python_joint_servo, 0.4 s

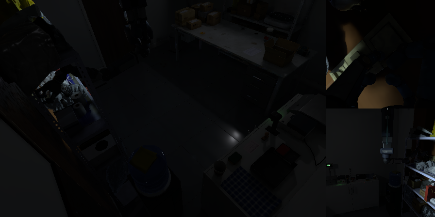R joints 68 78 58 -1 -80 1, 288 -701 678, 32 -78 -54, 20 -50 84, 7, tips 0 0 146, 23 0 108, 0 23 108, -23 0 108. Torso joints 551. Base. Camera 1345 -198 1430, -68 15 -72, 32 94 -11
arm.servo_j([1.184, 1.367, 1.018, -0.018, -1.390, 0.018])
arm.gripper.move(0.007)
arm.move_thumb(0.000, 0.000, 0.146)
arm.move_index(0.023, 0.000, 0.108)
arm.move_middle(0.000, 0.023, 0.108)
arm.move_ring(-0.023, 0.000, 0.108)
torso.move(0.551)
base.move(0.000, 0.000, 0.000)

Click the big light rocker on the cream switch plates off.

arm.servo_j([1.159, 1.456, 0.817, 0.012, -1.277, -0.007])
arm.move_index(0.023, 0.000, 0.109)
